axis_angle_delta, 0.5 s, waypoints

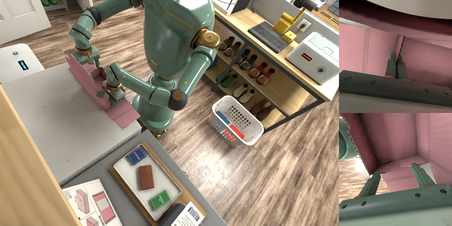R 496 -121 77, 0 1 -100, 100 5 0, 74. L 505 93 32, 15 1 -99, 6 -100 0, 2. Base. Camera 716 534 785, -48 -24 -85, -72 66 22

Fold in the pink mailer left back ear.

right position: 0.1 -0.1 -1.2; rotation: -0.71 -0.67 -0.23 0.4; gripper: 7.6
left position: 0.1 -0.1 -0.1; rotation: 0.52 -0.67 -0.53 0.1; gripper: 1.4
base: 0.0 0.0 0.0
